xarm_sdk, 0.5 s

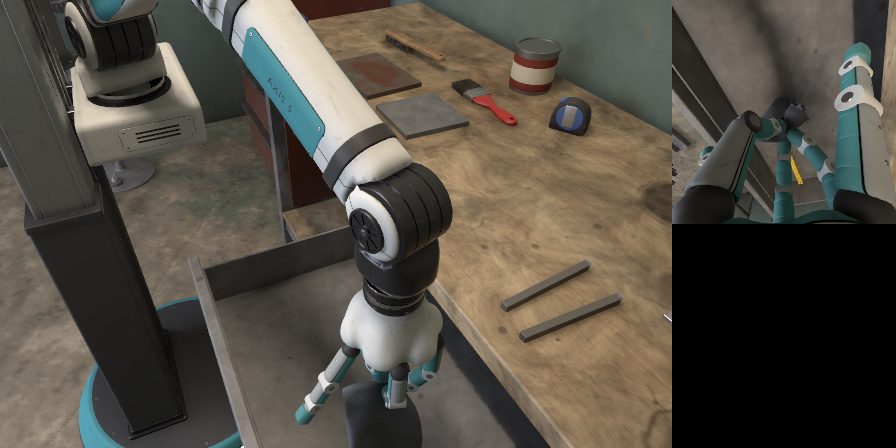R 246 -649 176, 0 0 -100, 31 -95 0, 2, tips 0 -9 143, 98 -32 141, 6 7 144, -5 8 143, -98 -32 141. Camera 67 -951 702, 29 72 -63, 92 -39 -3
arm.set_servo_cartesian([246.4, -649.2, 176.2, -180.0, 0.0, 17.8])
arm.set_gripper_position(13)
arm.move_thumb(0.0, -8.9, 142.7)
arm.move_index(97.8, -31.6, 141.5)
arm.move_middle(5.9, 7.3, 143.8)
arm.move_ring(-5.4, 7.7, 143.3)
arm.move_little(-98.2, -32.0, 141.2)

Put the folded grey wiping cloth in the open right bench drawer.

arm.set_servo_cartesian([245.5, -574.8, 124.5, -180.3, 0.0, 17.9])
arm.set_gripper_position(0)
arm.move_thumb(0.0, -1.3, 138.2)
arm.move_index(99.1, -32.3, 140.7)
arm.move_middle(-0.1, 0.3, 138.7)
arm.move_ring(-0.8, 0.9, 138.4)
arm.move_little(-99.6, -32.4, 140.6)
